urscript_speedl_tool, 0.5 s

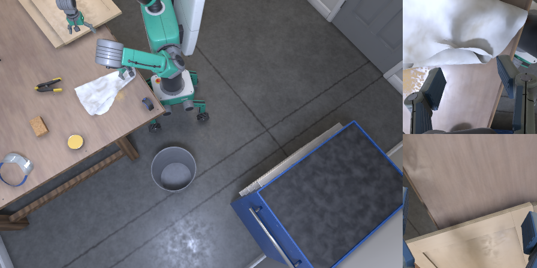R -620 1252 1036, 1 100 0, -100 1 -8, 114. L -382 1367 844, -3 99 11, 55 -8 83, 60. Base. Camera 2225, 5 95 32, 100 -5 0

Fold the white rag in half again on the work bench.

speedl(in_tool([-0.002, 0.001, -0.001, 0.00, 0.00, 0.00]), a=5) # right
rq_move(5) # right
speedl(in_tool([0.004, 0.079, 0.032, 0.13, -0.16, 0.39]), a=5) # left
rq_move(122) # left
set_base([0.000, 0.000, 0.000])
